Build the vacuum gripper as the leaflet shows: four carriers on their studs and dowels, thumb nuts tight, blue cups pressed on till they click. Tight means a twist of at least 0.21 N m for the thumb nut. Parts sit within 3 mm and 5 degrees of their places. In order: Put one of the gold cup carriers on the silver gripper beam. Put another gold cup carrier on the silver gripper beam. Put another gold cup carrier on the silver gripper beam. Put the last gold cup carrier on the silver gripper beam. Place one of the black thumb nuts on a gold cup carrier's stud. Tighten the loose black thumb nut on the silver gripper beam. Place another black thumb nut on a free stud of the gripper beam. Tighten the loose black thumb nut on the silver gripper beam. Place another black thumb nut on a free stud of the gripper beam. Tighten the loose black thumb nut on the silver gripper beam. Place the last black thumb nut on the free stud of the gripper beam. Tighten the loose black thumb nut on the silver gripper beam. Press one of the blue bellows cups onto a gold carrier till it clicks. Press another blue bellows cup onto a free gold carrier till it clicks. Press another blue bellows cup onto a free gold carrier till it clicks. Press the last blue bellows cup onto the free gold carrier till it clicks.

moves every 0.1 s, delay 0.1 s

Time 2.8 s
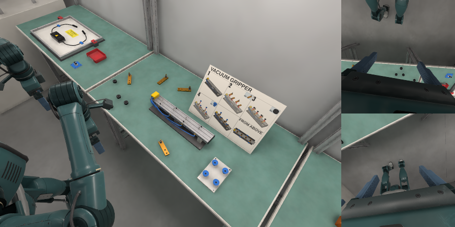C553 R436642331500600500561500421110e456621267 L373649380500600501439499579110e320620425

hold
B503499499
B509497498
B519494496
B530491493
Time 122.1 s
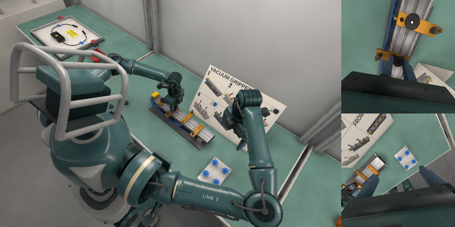C553 R560664346500600500533500406110e559634275 L507711416500600500567500574025e434646435

L500500500500558500500
L500500500500558500500
L500500500501559500500
L500500500501559500500
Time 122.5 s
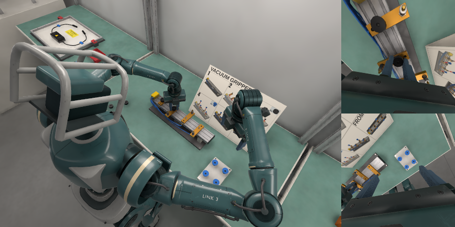C553 R560664346500600500533500406110e559634275 L507711416500600500600500503025e434647435

L500500500500558500500
L500500500500558500500
L500500500500558500500
L500500500500558500500
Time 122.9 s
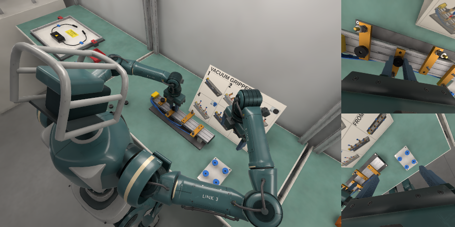C553 R560664346500600500533500406110e559634275 L507711416500600500569500428025e434647435

L500500500500558499500e500498501
L500500500500558499500
L500500500501558499500
L501500500501558500500
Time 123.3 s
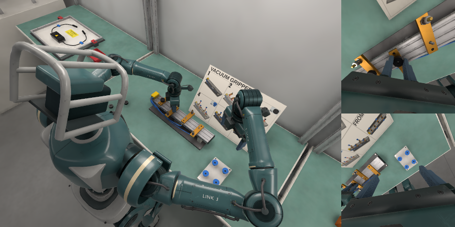C553 R560664346500600500533500406110e559633275 L506711416500600500493500400025e434647435

L501500500501558500500
L500500500500559500500
L500500500500558499500
L500500500500556499500
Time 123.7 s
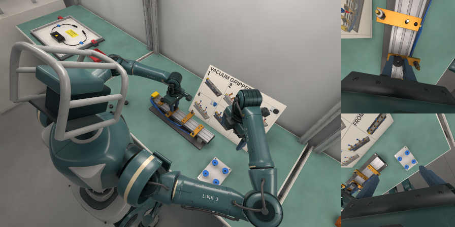C553 R560664346500600500533500406110e559633275 L507711416500600500415500447025e434648435

L500500500500548499500
L500500500500539499500
L500500500500529499500
L500500500500523499500
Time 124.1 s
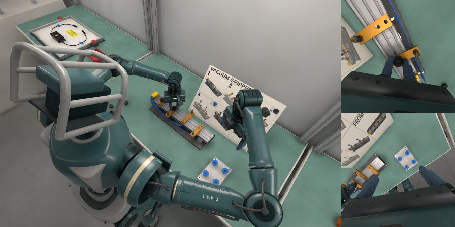C553 R560664346500600500533500406110e559633275 L507711416500600500400500498025e434648435

L500500500500520499500
L500500500500520500500
L500500500500520500500
L500500500500519500500
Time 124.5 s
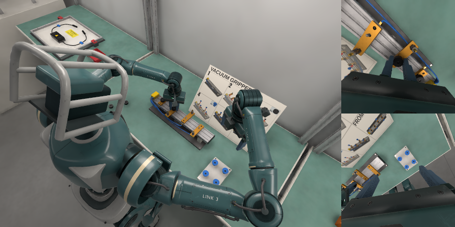C553 R560664346500600500533500406110e559633275 L507711416500600500404500527025e434648435

L500500500500515500500
L500500500500511500500
L500500500500500500500
hold
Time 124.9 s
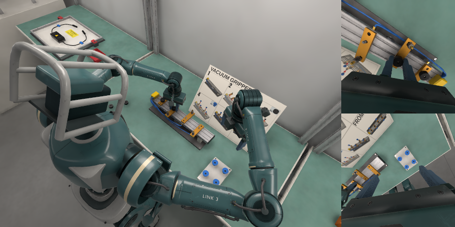C553 R560664346500600500533500406110e558633275 L507711416500600500410500543025e434648435

hold
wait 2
L500500500500499500514
L500500500500499500511
hold
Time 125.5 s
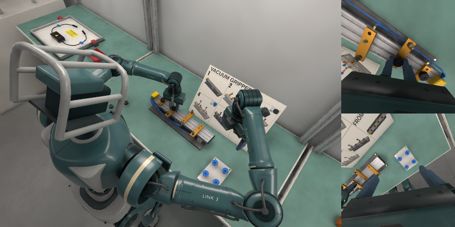C553 R560664346500600500533500406110e559633275 L507711416500600500409500541028e434648435

hold
hold
L498492501500498500500
L496480502500496500500
L484475506500485500500
